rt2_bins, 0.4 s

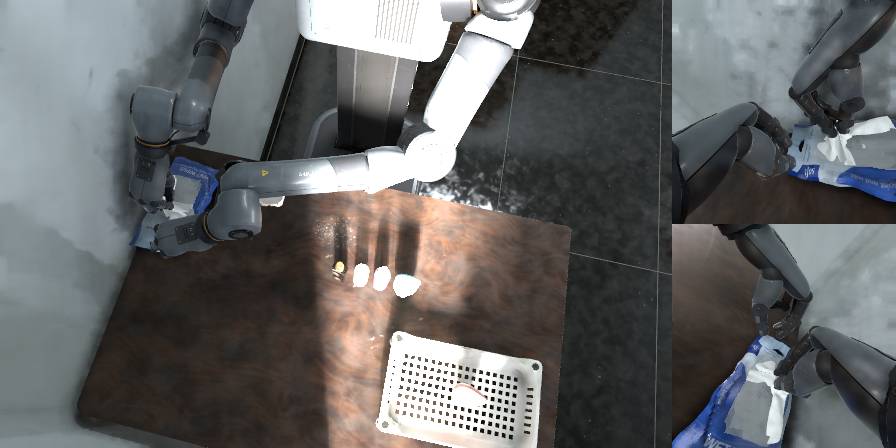R 463 -346 59, 0 -4 -100, 99 -11 1, 0, tips 16 37 124, 24 51 125, 6 50 126, -13 48 121. L 534 -300 60, -6 -33 -94, -51 82 -25, 12, tips 17 -33 124, 25 -62 125, 6 -61 125, -13 -40 67. Camera 762 92 1019, -33 -8 -94, -23 97 0

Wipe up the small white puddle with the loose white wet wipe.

0 128 128 128 128 128 128 255 128 128 128 128 128 128 128 128 128 128 128 128 128 128 128 128 128 128 223 128 128 128 128 128 128 128 128 128 128 128 128
